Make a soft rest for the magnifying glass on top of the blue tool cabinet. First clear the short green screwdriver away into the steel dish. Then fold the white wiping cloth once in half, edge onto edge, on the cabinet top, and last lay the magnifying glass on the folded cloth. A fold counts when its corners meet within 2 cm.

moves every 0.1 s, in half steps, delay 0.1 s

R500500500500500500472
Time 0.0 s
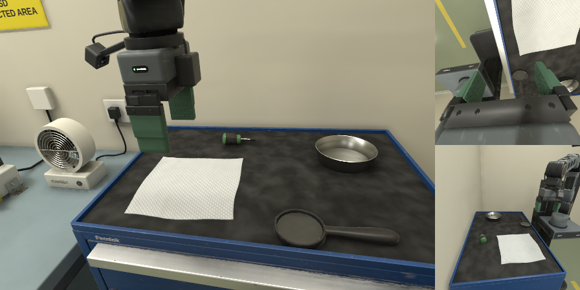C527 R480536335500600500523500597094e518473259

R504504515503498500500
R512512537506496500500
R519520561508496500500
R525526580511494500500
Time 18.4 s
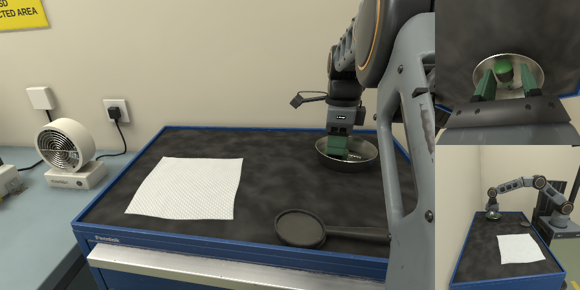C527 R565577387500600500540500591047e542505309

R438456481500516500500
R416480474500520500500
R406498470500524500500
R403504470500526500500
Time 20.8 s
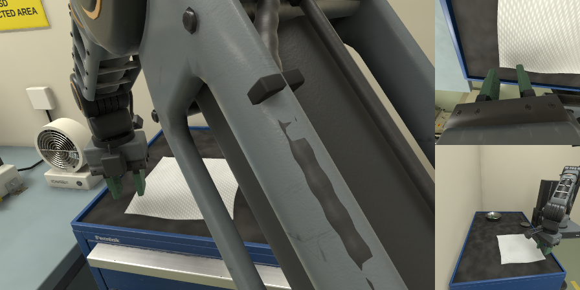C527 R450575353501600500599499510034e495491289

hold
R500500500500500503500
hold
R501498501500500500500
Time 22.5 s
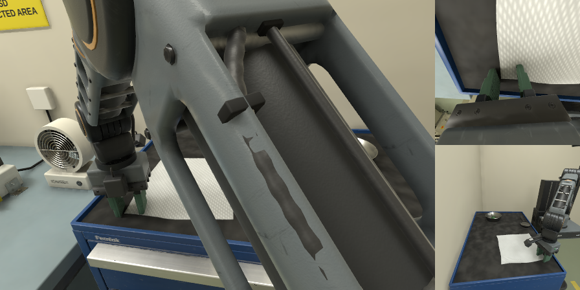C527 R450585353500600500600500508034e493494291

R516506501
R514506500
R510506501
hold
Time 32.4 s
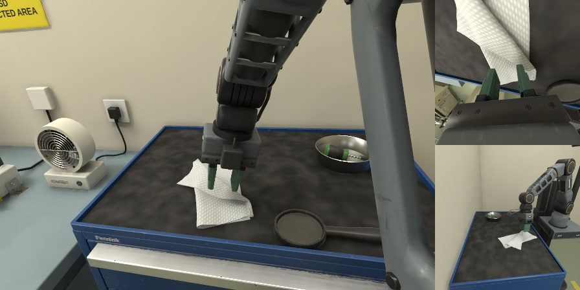C527 R494573355480598503598519509034e517481283

R468500527501468487500
R466500529501468487500
R469500529503468489500
R468502530503466489500
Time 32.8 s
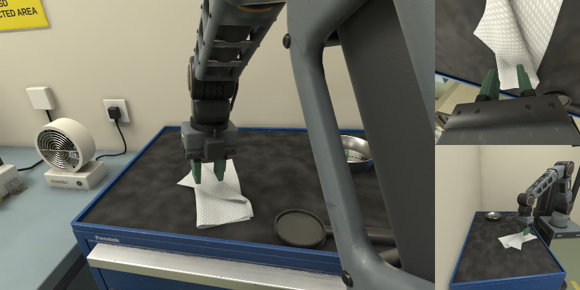C527 R488573361489599500595511530034e513484288

R458508537501468487500
R450512543500472489500
R455512537501480493500
R468508527501486496500
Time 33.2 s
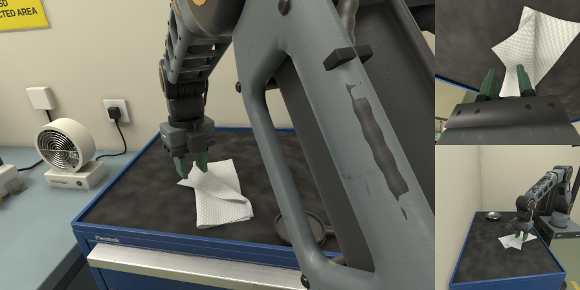C527 R479575369498600499585502552034e506491296

R485504513
R496502504
hold
hold
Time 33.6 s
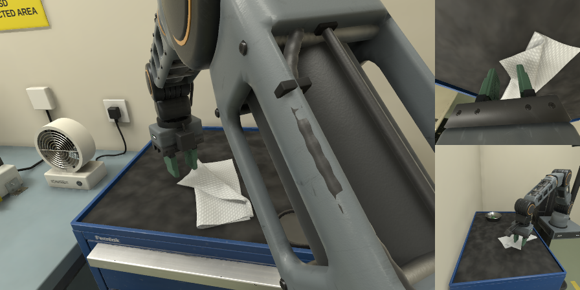C527 R475576373500600500582500557034e503495299

R500520500
R500540500
R499544501
R499536499
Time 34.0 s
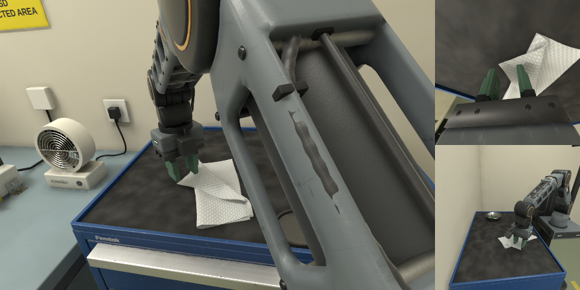C527 R475580373500600500582500557034e503496300

R499522499
R500508500500500500466
R503508503
R507508504
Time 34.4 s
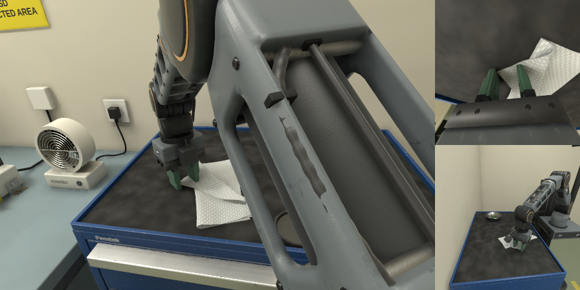C527 R475585373500600500582500557034e502498301

R510508507
R511508508
R510506507
R507508504
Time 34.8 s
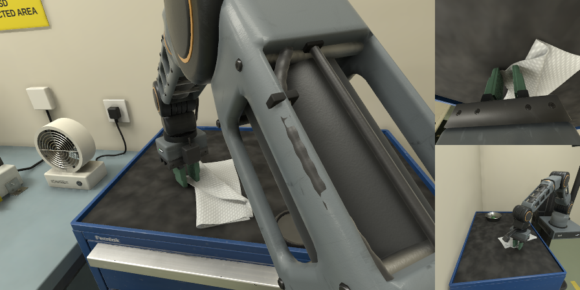C527 R477585375500600500582500557012e503498302

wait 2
R500508500500500500500
hold
R500506500
R504486501497500503500
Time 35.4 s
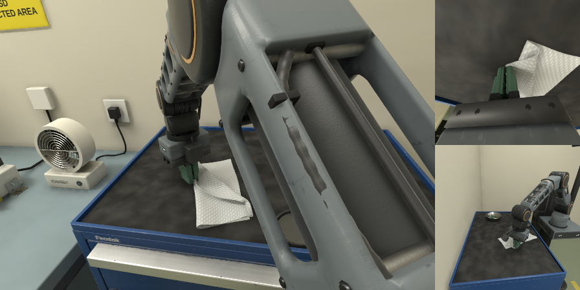C527 R478585375500600500582500558002e504498302

R510462504496500504500
R521436507494500509500
R530424509492500511500
R538426515487500516500
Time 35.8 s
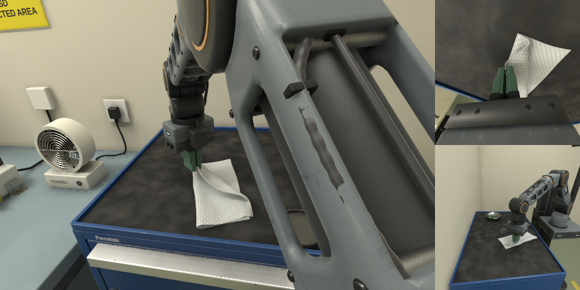C527 R482572376494600496582507557002e508496301

R543438516486500517500
R538458518489500514500
R531476517492500511500
R519490510496500507500
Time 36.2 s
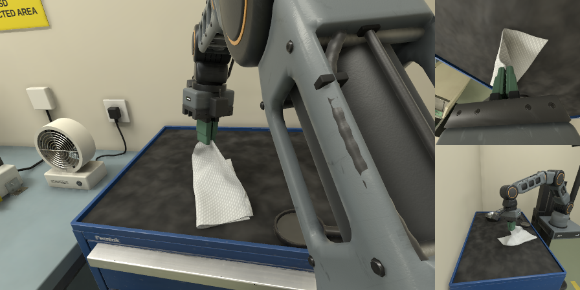C527 R490562380483598488580521556002e513497304

hold
hold
hold
hold
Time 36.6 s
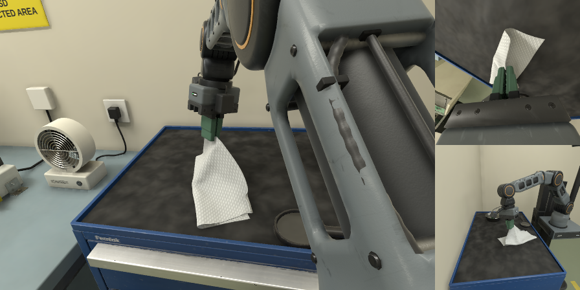C527 R491562380482598488580522556002e514497304

R512512514494500506500
R524528527492500511500
R530546535490500513500
R529556534492500511500
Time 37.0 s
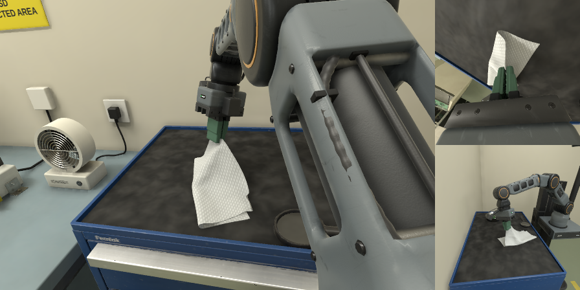C527 R495566384477596483578529555002e516502308

R526560528493500510500
R520556522494500509500
R513544515
R510534510500500503500
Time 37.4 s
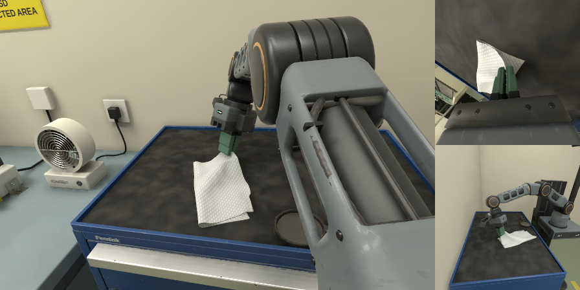C527 R500579390470593478576537554002e519514317

R504518504
hold
hold
R500500500
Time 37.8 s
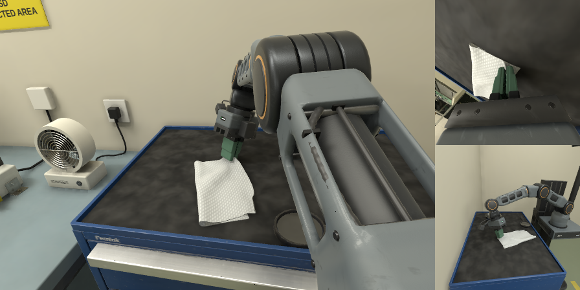C527 R501582391469593479576537554002e520517318

hold
hold
hold
hold
R500500500500500500517
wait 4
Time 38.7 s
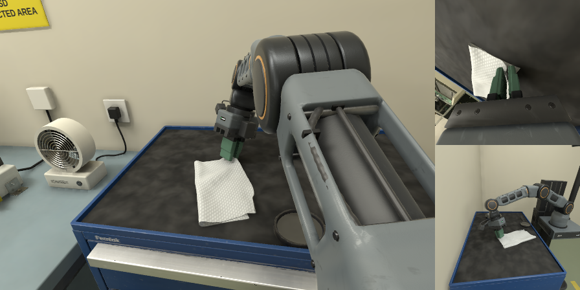C527 R501582391469593479576537554017e520518319

hold
R504490501
R513470507
R528458500501498499534
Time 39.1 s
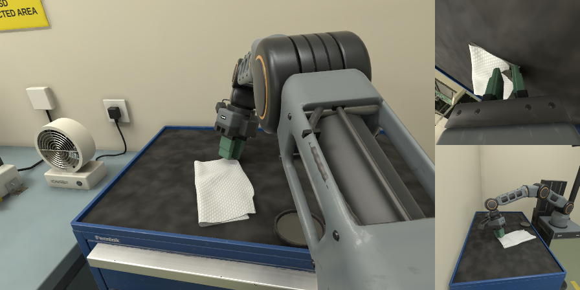C527 R502580391469593479576537554019e520518319

R548466468506488497500
R561478437508478494500
R565486421511474491500
R565494418511472491500
